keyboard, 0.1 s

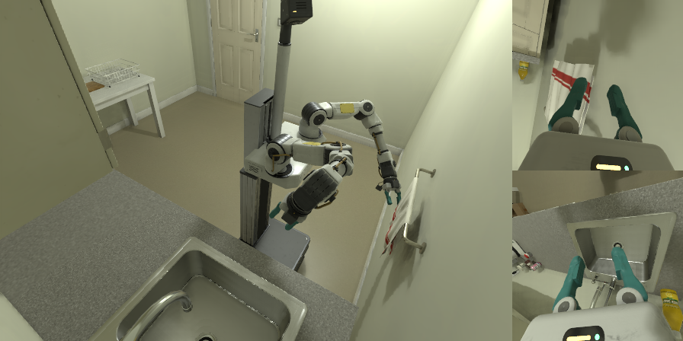R 93 587 471, -35 91 22, 81 41 -42, 40. L 708 921 860, 1 47 -88, 100 0 1, 31. Camera 1837, 2 65 76, 100 -3 0

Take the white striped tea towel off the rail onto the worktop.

L> f1 s2
